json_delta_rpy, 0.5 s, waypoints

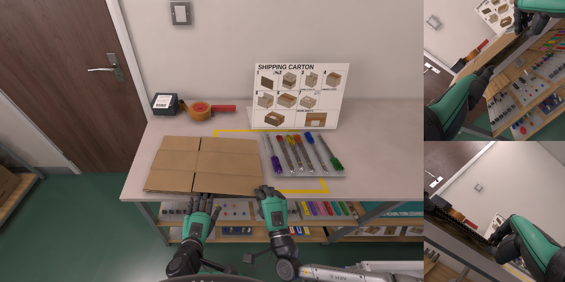R 382 -160 857, 87 10 -49, 49 6 87, 3, tips 16 29 123, 21 47 124, 5 47 124, -12 45 121, -27 49 110. L 288 23 794, 27 -4 -96, -95 14 -27, 29, tips 55 -104 74, 26 -144 97, 4 -153 102, -17 -145 98, -40 -120 88. Base. Head 0 45. Camera 94 0 1416, 69 0 -73, 0 -100 0

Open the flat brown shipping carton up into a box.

{"right": {"position": {"x": -0.6, "y": 0.2, "z": -0.4}, "rotation": {"roll": 0.0, "pitch": 0.6, "yaw": 0.1}, "grip": 0.00, "thumb": {"thumb_x": 3.1, "thumb_y": 38.0, "thumb_z": -17.1}, "index": {"index_x": -4.3, "index_y": -24.1, "index_z": -14.1}, "middle": {"middle_x": 0.8, "middle_y": -12.9, "middle_z": -8.1}, "ring": {"ring_x": 0.0, "ring_y": -0.9, "ring_z": 0.1}, "little": {"little_x": 0.1, "little_y": 0.0, "little_z": 0.0}}, "left": {"position": {"x": 0.7, "y": 0.1, "z": -13.7}, "rotation": {"roll": 0.0, "pitch": 1.1, "yaw": 0.0}, "thumb": {"thumb_x": 0.0, "thumb_y": 0.0, "thumb_z": -0.1}, "index": {"index_x": 0.6, "index_y": 0.3, "index_z": 0.4}, "middle": {"middle_x": 0.0, "middle_y": -0.3, "middle_z": -0.3}, "little": {"little_x": -0.6, "little_y": -2.4, "little_z": -3.2}}, "base": {"forward": -0.1, "left": 0.0, "turn_left": 0.0}}
